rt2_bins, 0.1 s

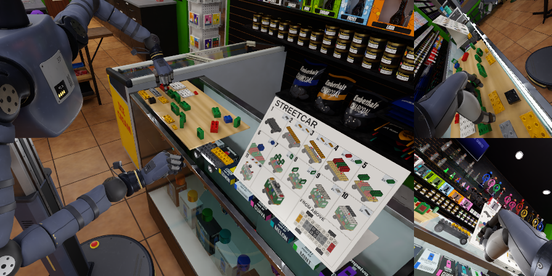R 450 -51 74, 78 37 -50, 45 21 87, 0, tips 21 44 80, 17 48 125, 6 43 74, -10 40 66, -22 39 60. L 326 525 78, 0 1 -100, -52 85 0, 49, tips 15 -1 125, 15 -88 125, 7 -44 74, -10 -40 66, -21 -39 59. Base. Camera 511 -748 674, 2 82 -58, 100 -3 0

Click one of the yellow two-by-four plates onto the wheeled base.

0 128 128 128 128 128 128 255 128 128 128 128 128 128 128 128 128 128 128 128 128 128 128 128 128 128 128 128 128 167 128 124 128 128 131 128 128 128 128 128 128 128 128 128 128 128 128 128
